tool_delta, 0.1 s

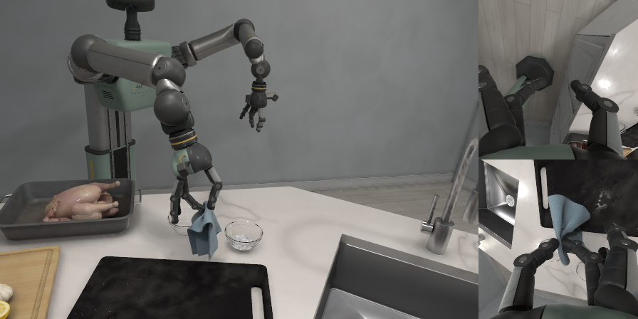R -46 393 696, 37 92 -10, -93 36 -7, 1, tips 0 -7 145, 23 78 145, 0 11 147, -23 77 145. L 98 390 1381, 1 100 1, 39 0 -92, 40, tips 0 30 145, 23 -103 129, 0 -28 147, -23 -102 129. Camera 593, 3 37 93, 100 -7 0

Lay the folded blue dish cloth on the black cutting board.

R541514512509504504499t500514493i500500501m500478490r500501500 L500500500500500500501t500500500i500500500m500499500r500500500
